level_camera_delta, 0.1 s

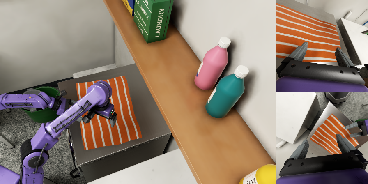R -95 902 481, 0 100 0, -92 0 39, 94. L -252 1127 640, 85 53 0, 14 -22 -97, 94. Camera 1235, 6 82 58, 100 -7 0

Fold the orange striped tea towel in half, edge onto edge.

R500500500 L483517537517491511500
